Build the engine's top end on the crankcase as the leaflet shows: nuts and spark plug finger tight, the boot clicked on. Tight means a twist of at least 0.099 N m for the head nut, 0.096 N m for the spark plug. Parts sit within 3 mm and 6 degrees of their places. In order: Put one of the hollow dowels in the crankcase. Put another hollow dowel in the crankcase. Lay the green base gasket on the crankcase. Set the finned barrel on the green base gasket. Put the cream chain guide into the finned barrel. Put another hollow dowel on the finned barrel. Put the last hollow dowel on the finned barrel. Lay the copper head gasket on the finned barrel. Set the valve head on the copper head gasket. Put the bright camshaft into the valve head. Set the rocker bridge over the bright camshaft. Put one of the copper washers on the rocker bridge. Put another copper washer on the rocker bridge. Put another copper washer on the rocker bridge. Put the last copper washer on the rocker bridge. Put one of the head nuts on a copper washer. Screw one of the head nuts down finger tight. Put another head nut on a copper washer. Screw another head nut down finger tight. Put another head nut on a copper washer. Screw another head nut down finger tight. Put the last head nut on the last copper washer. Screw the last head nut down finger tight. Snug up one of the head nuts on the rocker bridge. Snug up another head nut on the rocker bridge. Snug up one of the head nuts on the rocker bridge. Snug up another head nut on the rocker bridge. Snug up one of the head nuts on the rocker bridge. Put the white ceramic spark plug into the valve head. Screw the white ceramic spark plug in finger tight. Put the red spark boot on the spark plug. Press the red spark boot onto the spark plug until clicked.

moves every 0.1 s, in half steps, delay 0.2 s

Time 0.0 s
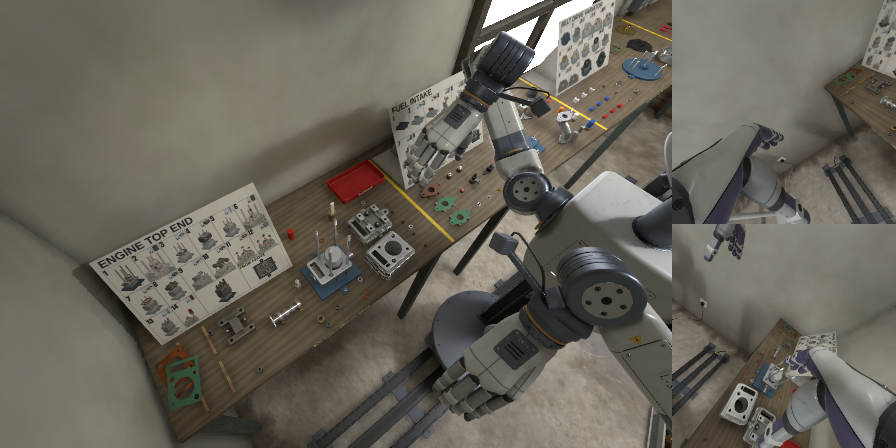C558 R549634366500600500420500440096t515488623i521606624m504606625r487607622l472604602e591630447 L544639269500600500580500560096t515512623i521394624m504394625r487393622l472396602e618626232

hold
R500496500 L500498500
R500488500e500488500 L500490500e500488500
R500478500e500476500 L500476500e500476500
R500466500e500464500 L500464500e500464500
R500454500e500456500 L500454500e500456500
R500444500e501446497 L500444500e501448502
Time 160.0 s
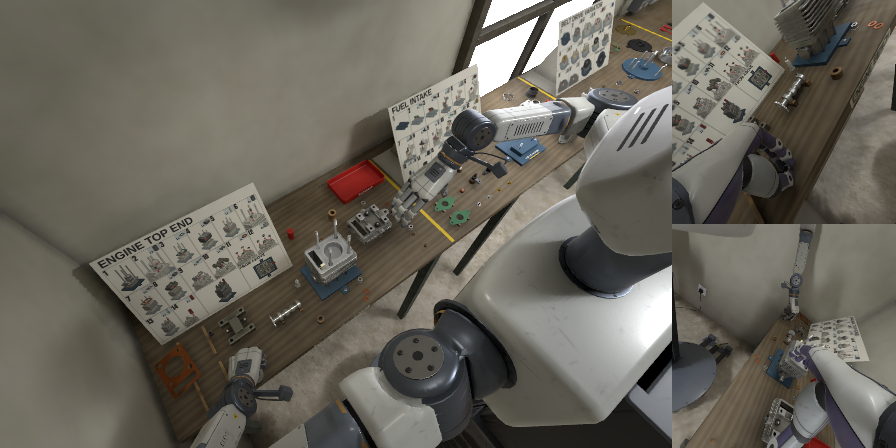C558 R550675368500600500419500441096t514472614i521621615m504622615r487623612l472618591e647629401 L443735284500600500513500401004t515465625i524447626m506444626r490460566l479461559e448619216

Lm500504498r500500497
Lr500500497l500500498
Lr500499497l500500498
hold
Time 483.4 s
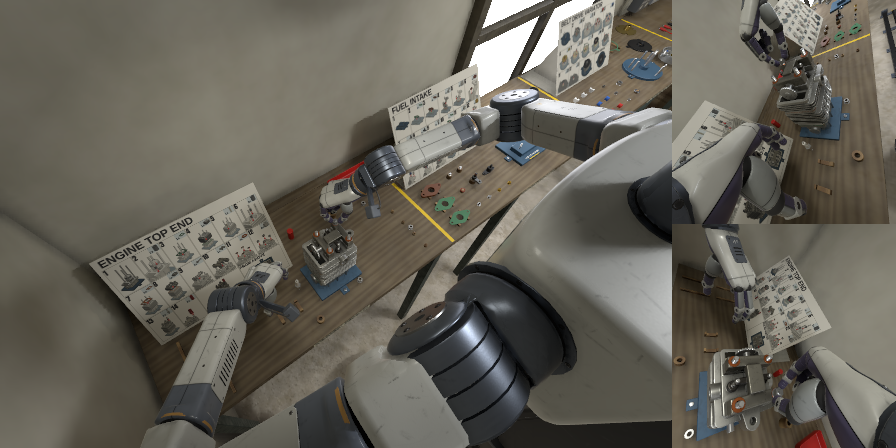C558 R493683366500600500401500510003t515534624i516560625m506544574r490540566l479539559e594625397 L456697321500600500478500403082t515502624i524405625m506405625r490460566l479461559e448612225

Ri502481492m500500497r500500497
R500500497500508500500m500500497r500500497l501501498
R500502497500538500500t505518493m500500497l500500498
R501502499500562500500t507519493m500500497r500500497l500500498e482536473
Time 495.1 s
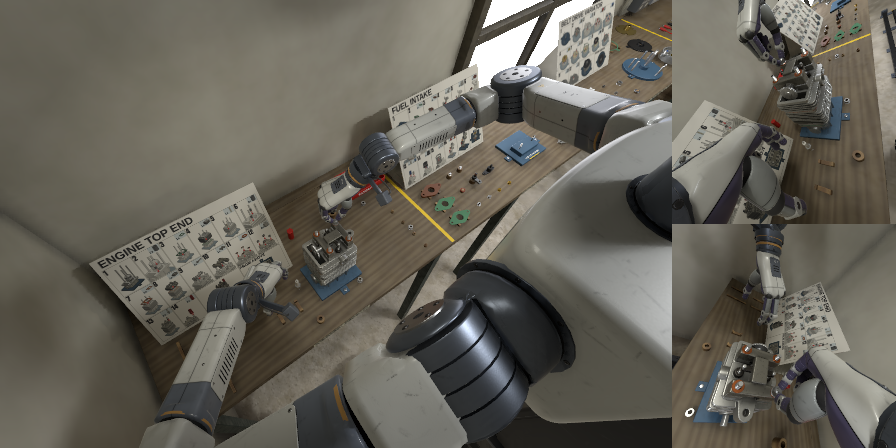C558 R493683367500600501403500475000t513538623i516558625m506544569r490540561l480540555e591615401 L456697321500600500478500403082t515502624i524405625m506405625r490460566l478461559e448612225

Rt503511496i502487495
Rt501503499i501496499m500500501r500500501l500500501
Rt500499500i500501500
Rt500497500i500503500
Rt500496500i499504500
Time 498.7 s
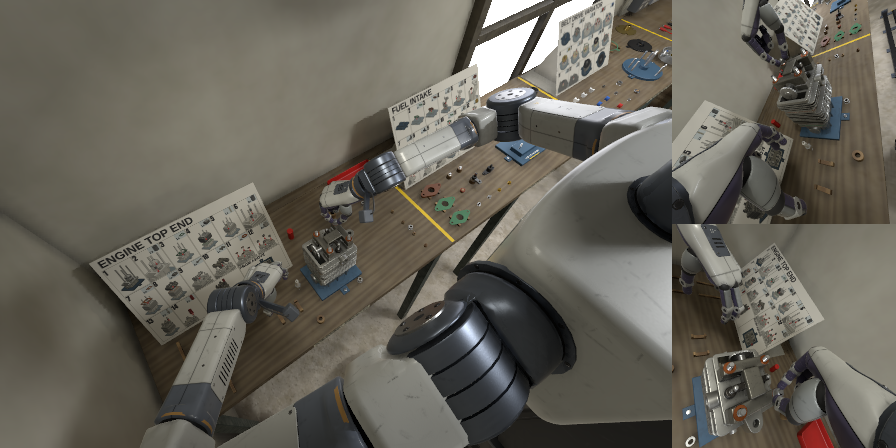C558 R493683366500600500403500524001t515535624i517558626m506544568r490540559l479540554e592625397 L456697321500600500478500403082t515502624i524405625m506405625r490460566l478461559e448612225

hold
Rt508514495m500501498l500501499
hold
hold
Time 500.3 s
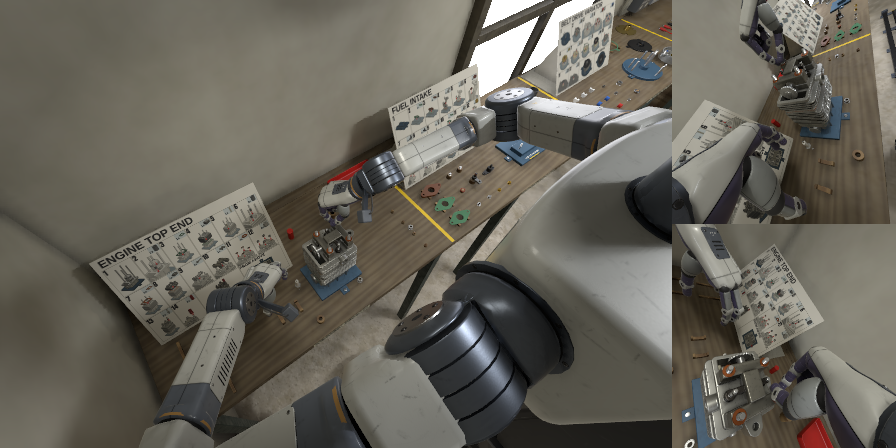C558 R492683366500600500403500524000t529545620i517555625m506545563r490541556l478542551e591625397 L456697321500600500478500403082t515502624i524405625m506405625r490460566l478461559e448612225

Rt496487504i499503500
Rt497486503i499503500
Rt497487502i499503500
Rt498487501i499503500
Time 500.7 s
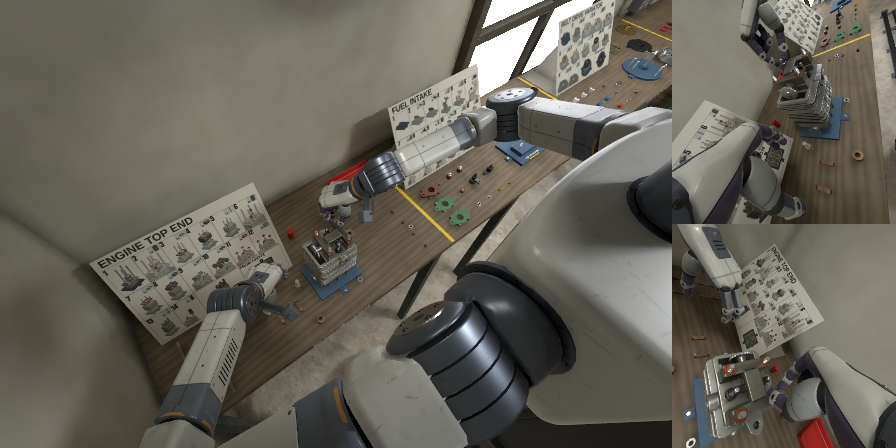C558 R493683366500600500403500524000t528538622i516558625m506545563r490541556l478542551e591625397 L456697321500600500478500403082t515502624i524405625m506405625r490460566l478461559e448612225

Rt499490501i500503500
Rt500495500i500503500
Ri502504500
hold
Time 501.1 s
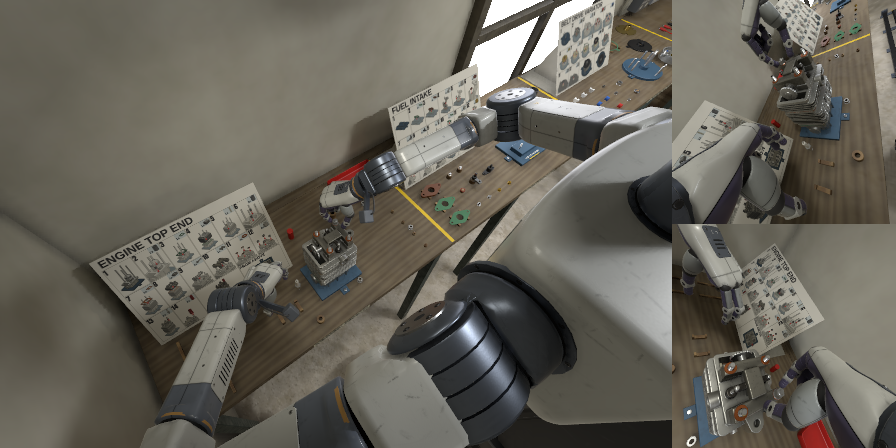C558 R493683366500600500403500524016t525523625i515562625m506545563r490541556l478542551e592625397 L456697321500600500478500403082t515502624i524405625m506405625r490460566l478461559e448612225

Ri502503500
Ri502502500
Ri502501500
Ri502500500
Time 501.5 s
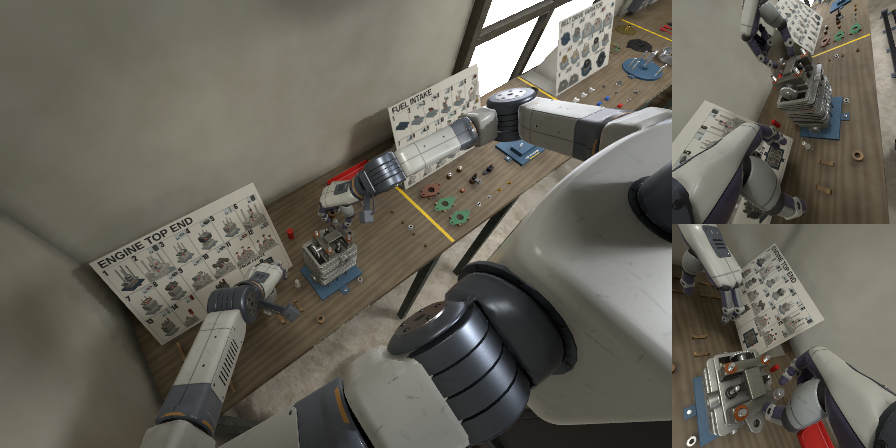C558 R493683366500600500403500524021t525520625i517566625m506545563r490541556l478542551e592625397 L456697321500600500478500403082t515502624i524405625m506405625r490460566l478461559e448612225

R501500501i502500500
R501500504501494504500
R503500509501490510500
R504500510501484513500
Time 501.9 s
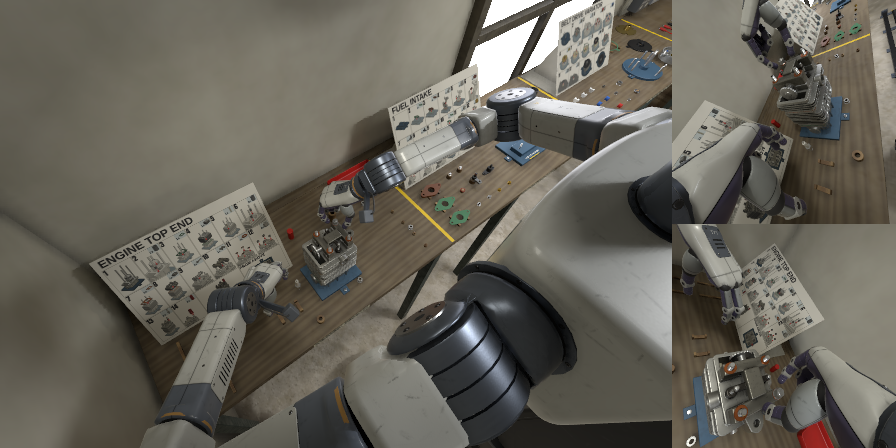C558 R493683366500600500403500524022t525520625i520567625m506545563r490541556l478542551e592625397 L456697321500600500478500403082t515502624i524405625m506405625r490460566l478461559e448612225

R505500511503482514500
R503500509503484514500
R503502506501488510500
R501502501500492506500
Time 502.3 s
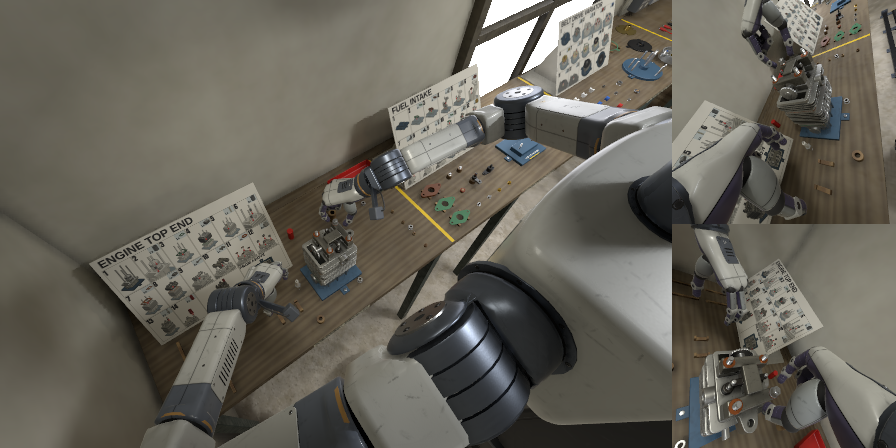C558 R494683368492600502401491513022t525520625i521567625m506545563r490541556l478542551e596624398 L456697321500600500478500403082t515502624i524405625m506405625r490460566l478461559e448612225

R500502500
hold
hold
hold
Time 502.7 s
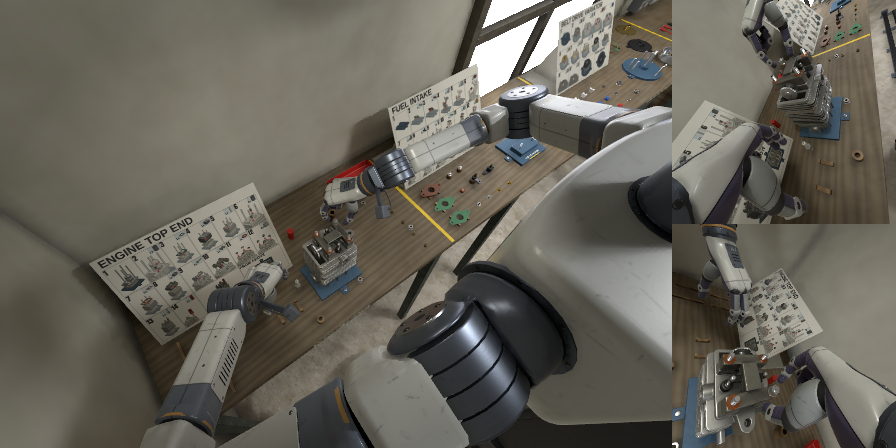C558 R494683368488599501401488509022t525520625i521567625m506545563r490541556l478542551e599624399 L456697321500600500478500403082t515502624i524405625m506405625r490460566l478461559e448612225

hold
Rt498502500i500499500
Rt501511501i501493500
Rt502517498i501489497
Rt502518497i500489497
Rt502520495i500490496
Rt501518495i499490496
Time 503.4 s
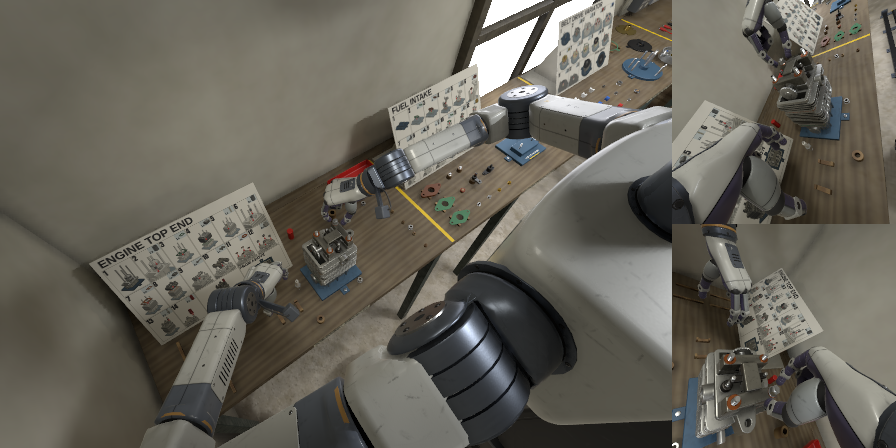C558 R493683368488599501401488509009t525529625i522561625m506545563r490541556l478542551e599625399 L456697321500600500478500403082t515502624i524405625m506405625r490460566l478461559e448612225

Rt501520493
Rt502522491
hold
hold
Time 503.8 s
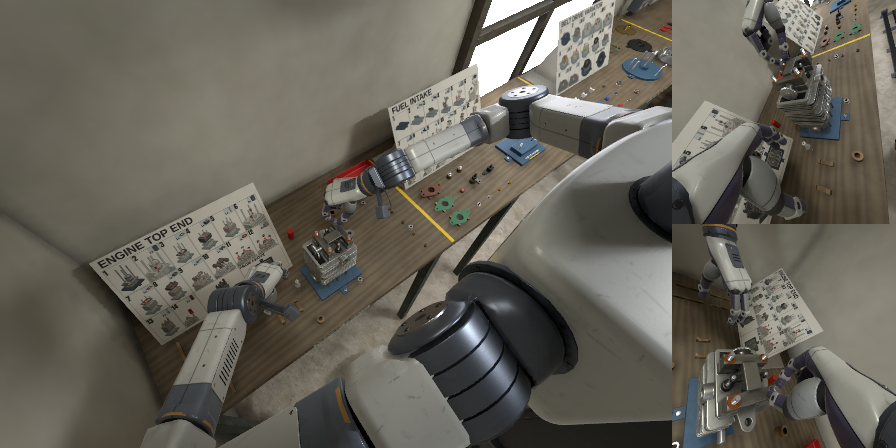C558 R494683368488599501401488509000t527537624i521558623m506545563r490542556l479542551e599624399 L456697321499600500478500403082t515502624i524405625m506405625r490460566l479461559e448612225

R496500501i499489496
Rt501520492
hold
hold
Ri500488495
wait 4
Rt509520491
hold
hold
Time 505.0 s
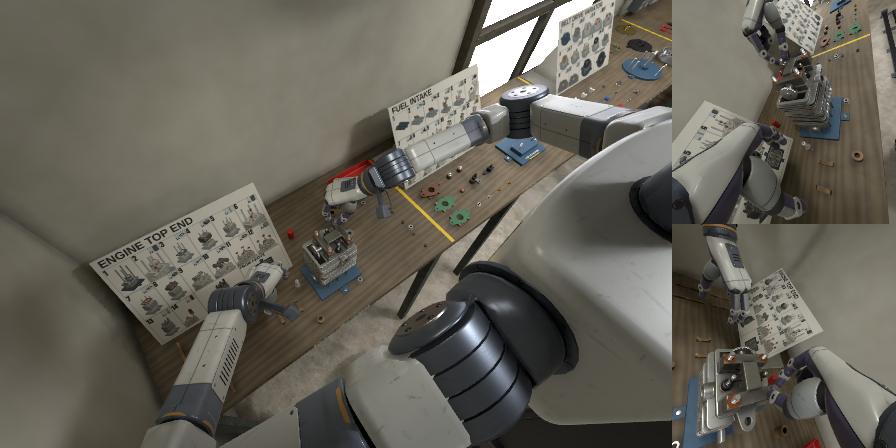C558 R494683368488599501401488509000t527538624i522558623m506545563r490542556l479542551e599624399 L456697321499600500478500403082t515502624i524405625m506405625r490460566l479461559e448612225

Rt504512494
Rt504503497
hold
Rt501500500
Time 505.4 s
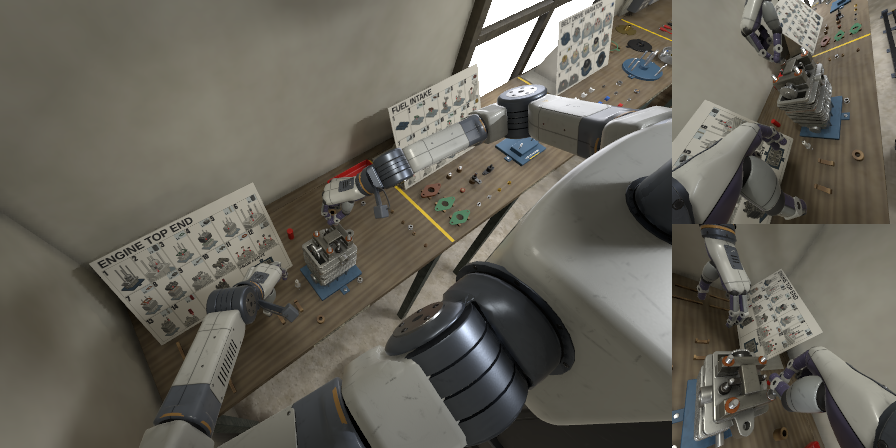C558 R493682368488599501401487509000t538557615i522552621m506545563r490542556l479542551e599624399 L456697321500600500478500403082t515502624i524405625m506405625r490460566l479461559e448612225

hold
hold
R504500502
R506494500
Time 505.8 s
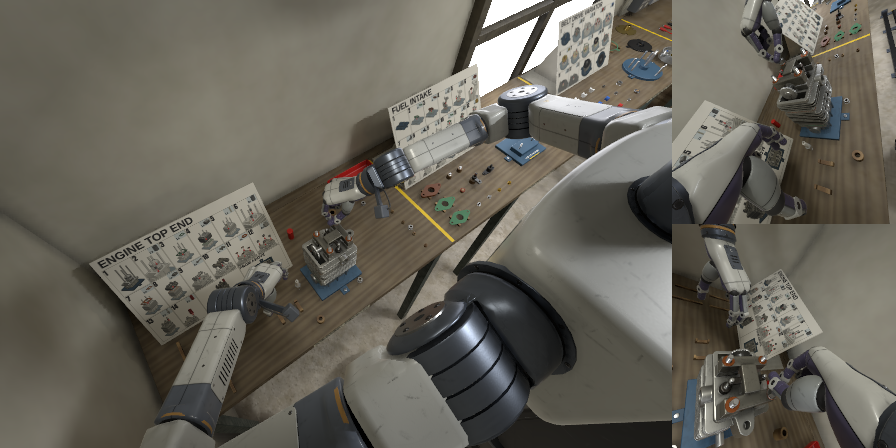C558 R493682368487599501401487509000t540557614i522552621m506545563r490542556l479542551e599624399 L456697321500600500478500403082t515502624i524405625m506405625r490460566l479461559e448612225

R504488502
R504482502
R503484500
R501488499i500497499
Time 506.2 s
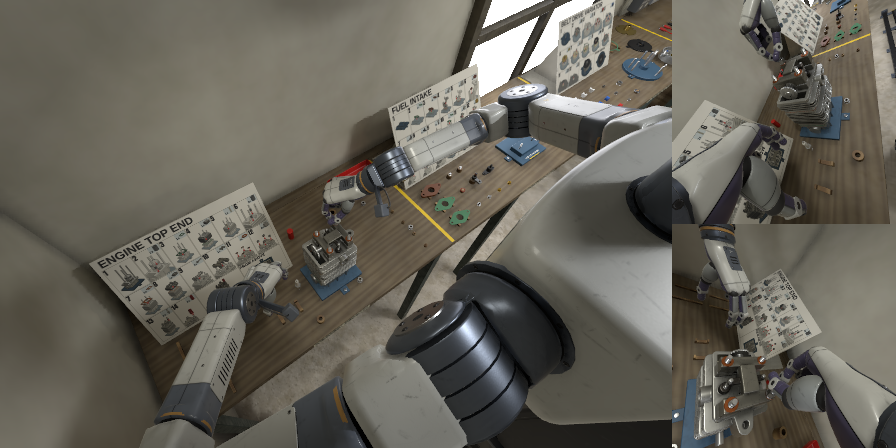C558 R493681368488599501401488509000t540557614i521550620m506545563r490542556l479542551e599624399 L456697321500600500478500403082t515502624i524405625m506405625r490460566l479461559e448612225

R500494497
hold
R500500500
hold
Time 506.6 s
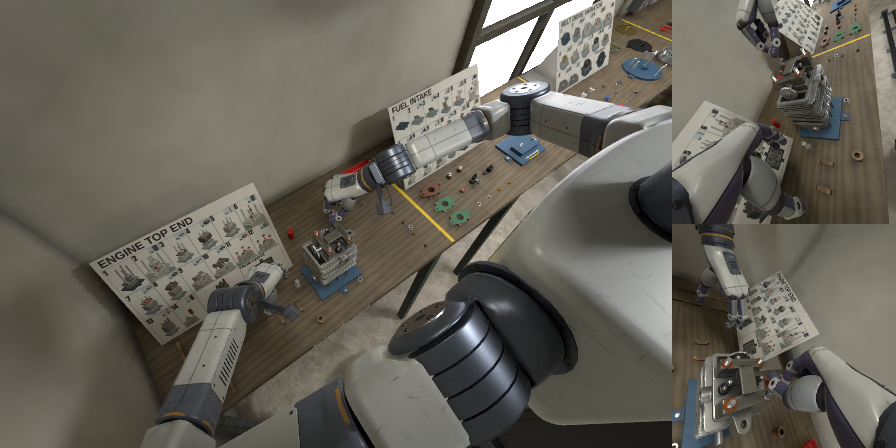C558 R494679368488599501401488509000t540557614i521546619m506545563r490542556l479542551e599623399 L456697321499600500478500403082t515502624i524405625m506405625r490460566l479461559e448612225

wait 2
R506498492504496499500t486482508i498510504m500499508r500499507l500498506
R512496483506490497500t480471510i495520507
R520492475510484496500t482473508
R526488469511480495500t489485503m500500506r500500505l500499504e498476510
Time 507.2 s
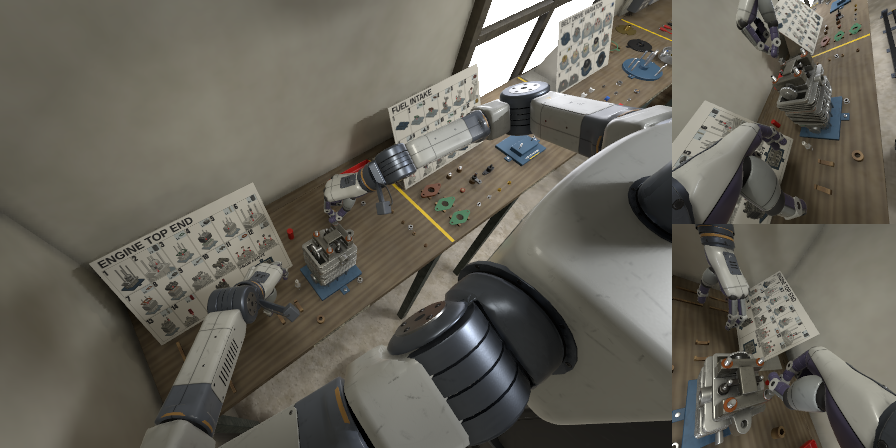C558 R494679368488599501401488509000t539557615i521546619m506545563r490542556l479542551e599623400 L456697321499600500478500403082t515502624i524405625m506405625r490460566l479461559e448612225

R532486464513476493500t493495501m500500502e495472513
R533484460516474493500i499501500m500500502e494470514
R536488457519470493500i499500500m500500501e496476510
R538492456519468493500i499500500
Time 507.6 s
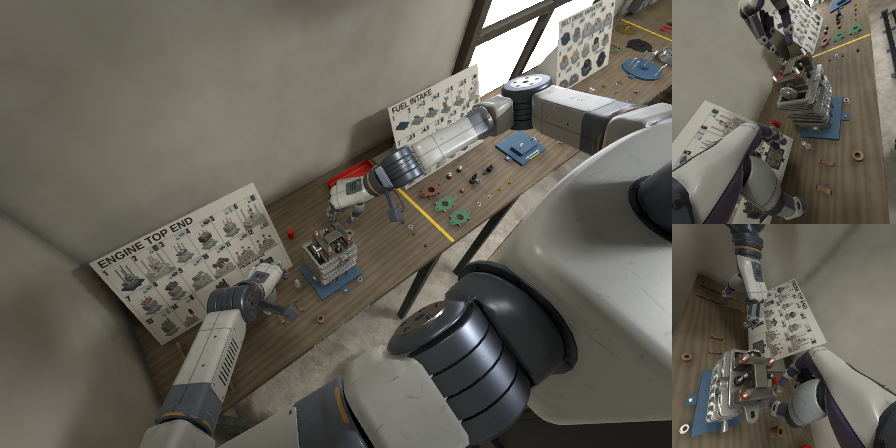C558 R498677362490599508401491495011t517528625i516565626m506543573r490540565l479539559e599619401 L456697321500600500478500403082t515502624i524405625m506405625r490460566l479461559e448612225

R539504457520468495500
R538520458521468499500
R535536461523470503500
R531548462522470506500
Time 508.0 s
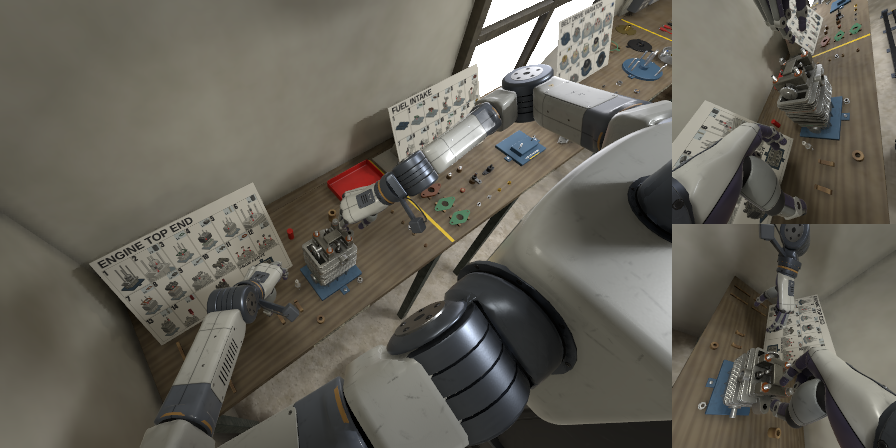C558 R506676355492598518403496475012t515528625i515566626m506543574r490540566l479539559e598615403 L456697321500600500478500403082t515502624i524405625m506405625r490460566l479461559e448612225

R529558464522470509500
R526566467524472510500e509540483
R523582469522472512500
R519594474521474510500
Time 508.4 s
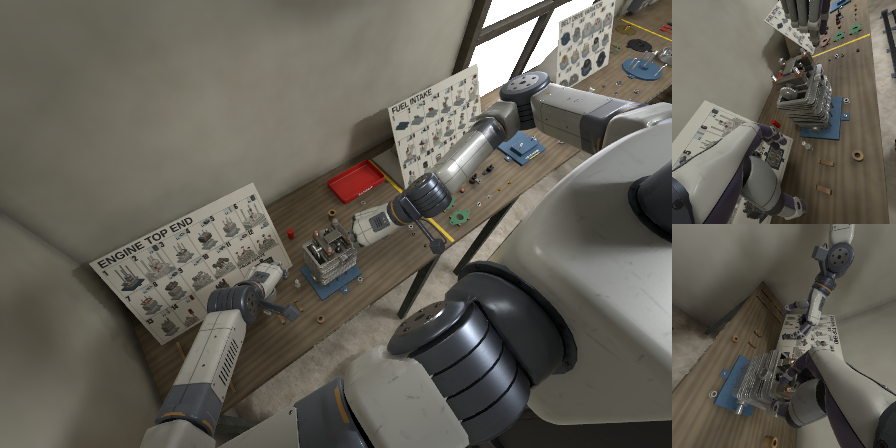C558 R511683348483594530410498455012t515528625i515566626m506543574r490540566l479539559e599620401 L456697321500600500478500403082t515502624i524405625m506405625r490460566l479461559e448612225

R510604485517478509500
R503610497511484506500
R498608507507490504500e509548466
R497604508503494503500e506544466
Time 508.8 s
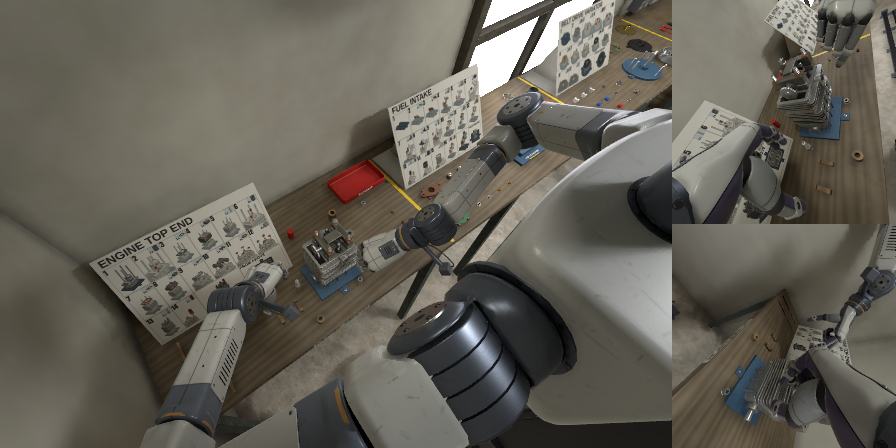C558 R515698344472588539419500442012t515528625i515566626m506543574r490540566l479539559e602631396 L456697321500600500478500403082t515502624i524405625m506405625r490460566l479461559e448612225

R494588508503496503500e502540468
R493572507
R494552506501498501500
R497540506
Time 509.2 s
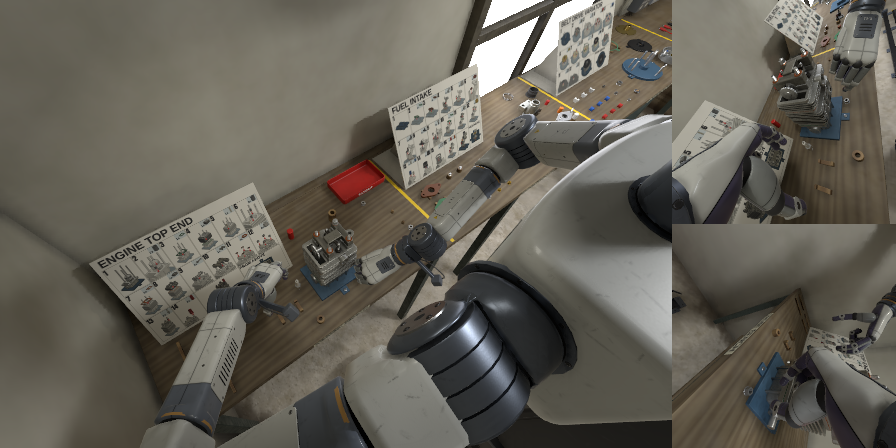C558 R514720345467585541423500437012t515528625i515566626m506543574r490540566l479539559e603639389 L456697321499600500478500403082t515502624i524405625m506405625r490460566l479461559e448612225

R497524503499498501500
R497514500
hold
R500502500
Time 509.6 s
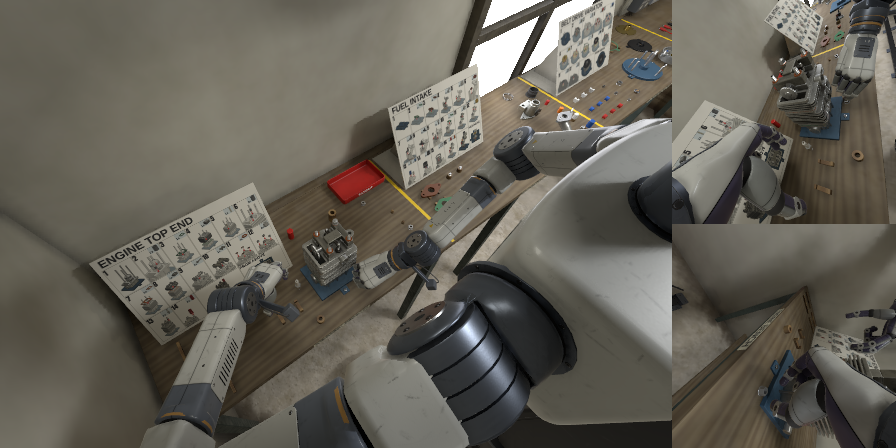C558 R513728346466585541423500436012t515528625i515566626m506543574r490540566l479539559e603644385 L456697321500600500478500403082t515502624i524405625m506405625r490460566l479461559e448612225

hold
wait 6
R500504500
R499508501
R499514501
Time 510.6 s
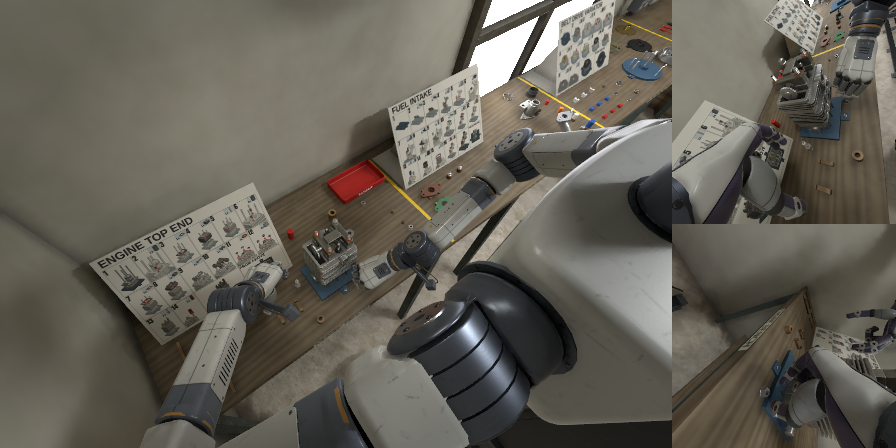C558 R513729346466585540424500436012t515528625i515566626m506543574r490540566l479539559e603644385 L456697321500600500478500403082t515502624i524405625m506405625r490460566l479461559e448612225

R500518503
R500522503
R500522503
R500518503
